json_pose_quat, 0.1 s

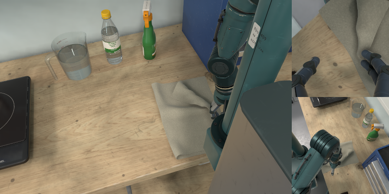R 62 316 35, 22 -13 -97, -83 49 -26, 69, tips 0 -42 123, 10 41 123, -10 41 123. Camera -273 -56 671, 13 63 -76, 96 -27 -6
{"arm": {"position": [0.062, 0.316, 0.035], "rotation": [0.065, -0.494, 0.860, -0.114], "gripper": 0.069, "thumb": [0.000, -0.042, 0.123], "index": [0.010, 0.041, 0.123], "middle": [-0.010, 0.041, 0.123]}}

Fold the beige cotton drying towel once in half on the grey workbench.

{"arm": {"position": [0.050, 0.309, 0.033], "rotation": [0.054, -0.420, 0.898, -0.119], "gripper": 0.070, "thumb": [0.000, -0.043, 0.123]}}
